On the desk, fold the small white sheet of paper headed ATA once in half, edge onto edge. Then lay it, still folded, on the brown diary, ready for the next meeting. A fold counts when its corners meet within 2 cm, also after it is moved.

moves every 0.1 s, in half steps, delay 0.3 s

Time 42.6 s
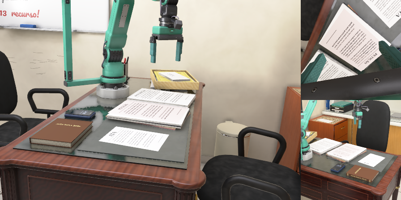C516 R518545540500600500418500442110

hold
R490510478500512500500
R475524444500530500500
R462540415500546500500
R456550405500554500500
R455558402500556500500
R456562405500554500500
R459566407500552500500
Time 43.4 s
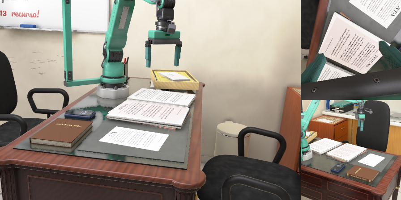C516 R513549530500600500409500458110

R459570411498550499500
R462576415498548499500
R462580418498546499500
R465584422500542500500
R465588424500542500500
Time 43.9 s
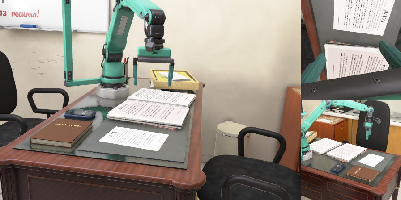C516 R504563509500600500400500498110

R473572443500532500500
R485542466
R495514488498506499500
hold
hold
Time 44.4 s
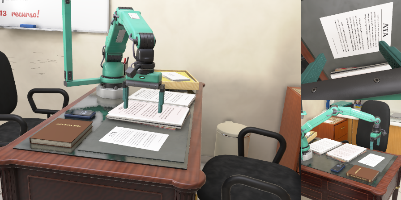C516 R497581493500600501404500527110

hold
hold
R490538508
R483576518
R473606526
R475608527500502500500
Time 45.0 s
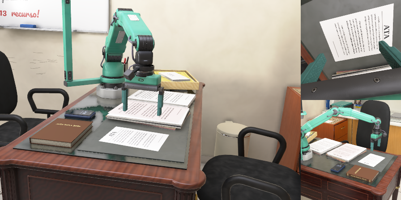C516 R497581493500600500404500529110

R482590519
R492566509
R498542503
R500528500
hold
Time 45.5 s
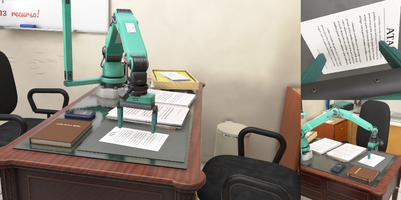C516 R493601497500600500404500529110

hold
hold
R500506500500500500490
R500506500500500500490
R500504500500500500490
R499504502500500500497
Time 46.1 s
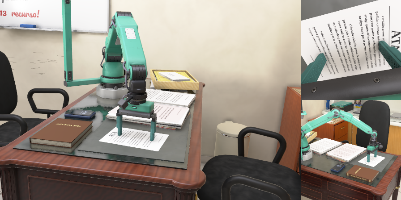C516 R493606497500600500404500529110

hold
hold
hold
hold
R500506500500500500490
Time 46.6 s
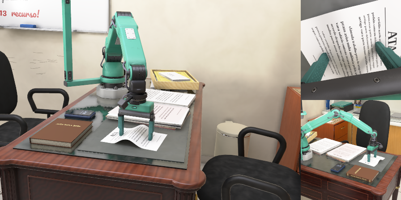C516 R492606497500600500404500529097

hold
R502506501500500500497
hold
R501506503500500500490
hold
R499504502
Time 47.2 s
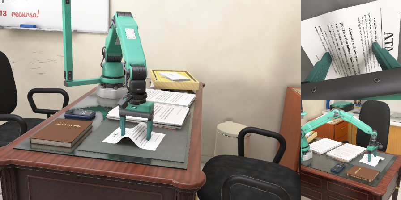C516 R492606497500600500404500529084

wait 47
R500504500500500500496
hold
hold
hold
hold
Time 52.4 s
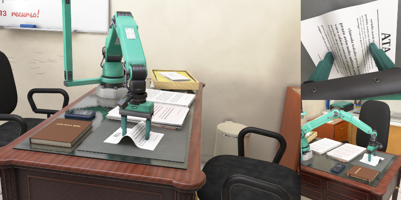C516 R492606497500600500404500529070

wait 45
R499500502500500500492
R501492503
R499484502500500500490
R500474500500500500490
R501468498500500500490
R501464498500500500490
R500464500500500500490
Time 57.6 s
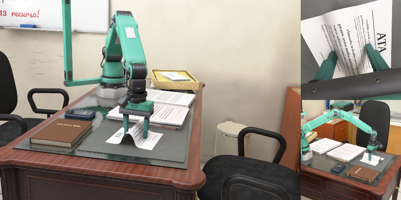C516 R492605498500600500404500529052

R500464500500500500490
R500466500500500500490
R500470500500500500490
R500476500500500500490
R500482500500500500492
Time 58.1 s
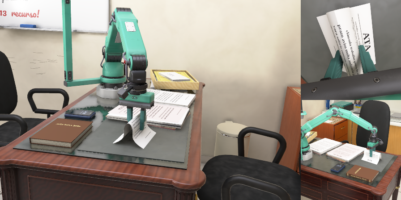C516 R492597497500600500404500529030

R500488500
hold
hold
hold
hold
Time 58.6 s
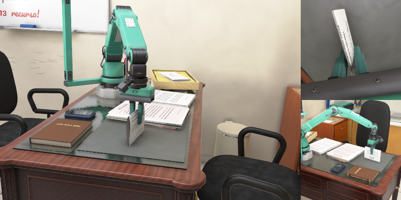C516 R492593497500600500404500529014

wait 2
R488504505
R477510507500500500497
R463516511500500500509
R458518513500500500510
R451520516500500500508
R445520519500500500511
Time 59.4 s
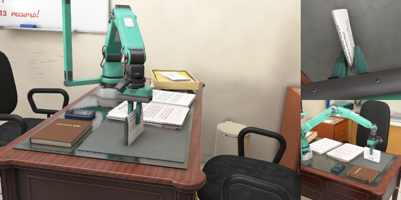C516 R490594498500600500404500530013

R437520521
R433518523500500500529
R433512523
R438508519500500500513
R447506515
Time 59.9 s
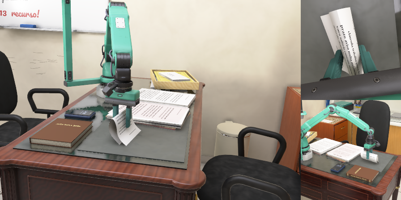C516 R478598502500600500404500529045

R458504513500500500510
R469502510
R477502507
hold
hold
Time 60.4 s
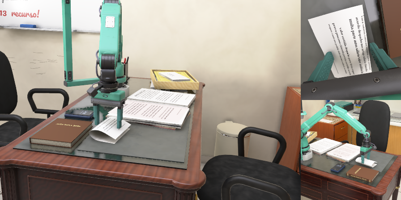C516 R466600505500600499404500529076

hold
hold
R503496502513508501496
R507492504527518502492
R509490505535526504500
R509490508534532506495
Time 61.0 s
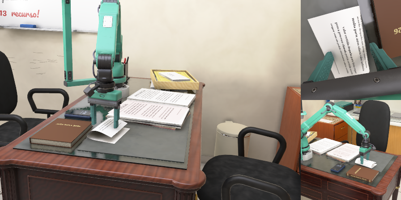C516 R464600506500600500404500530076

R511490509529534510500
R512492507523538511494
R513494505518540513500
R514496504513542514494
R514496504508542514500
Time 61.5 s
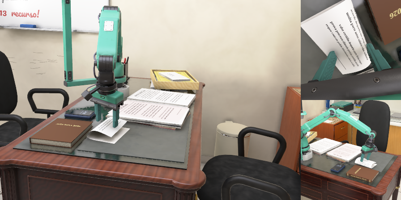C516 R466598508498597523413487548057

R515498502501542514492
R515500502496542514500
R515504502492540514500
R510510499480528507500
R505514499468512500500
